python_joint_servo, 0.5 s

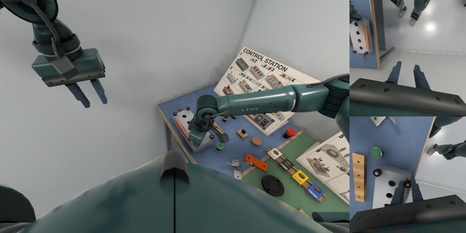R joints 83 32 -107 113 -104 74 -154, 371 -96 947, 0 0 -100, -84 54 0, 18. L joints -28 136 40 121 -54 73 -108, 362 216 1194, 0 0 -100, -34 94 0, 33. Torso joints 508. Base. Head 0 50. Camera 106 0 1432, 64 0 -77, 0 -100 0
right.servo_j([1.445, 0.564, -1.860, 1.968, -1.813, 1.287, -2.690])
right.gripper.move(0.018)
left.servo_j([-0.495, 2.374, 0.702, 2.113, -0.942, 1.272, -1.878])
left.gripper.move(0.033)
torso.move(0.508)
base.move(0.000, 0.000, 0.000)
head.move(-0.001, 0.874)

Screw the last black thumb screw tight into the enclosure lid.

right.servo_j([1.463, 0.561, -1.880, 1.968, -1.804, 1.272, -2.688])
right.gripper.move(0.000)
left.servo_j([-0.491, 2.374, 0.705, 2.110, -0.938, 1.278, -1.880])
torso.move(0.506)
head.move(-0.003, 0.872)
